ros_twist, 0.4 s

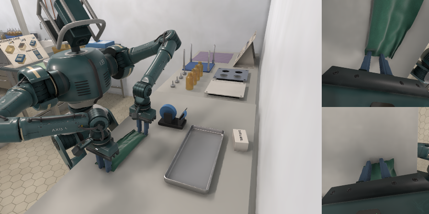R 397 -195 895, -9 -2 -100, -98 -17 9, 24. L 354 53 896, -10 -2 -100, -98 -17 10, 24. Base. Camera 933 -485 1440, -57 67 -48, 77 63 -5

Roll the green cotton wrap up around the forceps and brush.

right_twist: {linear: {x: -0.003, y: 0.009, z: 0.009}, angular: {x: 0.00, y: 0.00, z: 0.00}}
right_gripper: {position: 0.024}
left_twist: {linear: {x: 0.000, y: 0.000, z: 0.000}, angular: {x: 0.00, y: 0.00, z: 0.00}}
left_gripper: {position: 0.024}
cmd_vel: {linear: {x: 0.000, y: 0.000}, angular: {z: 0.000}}
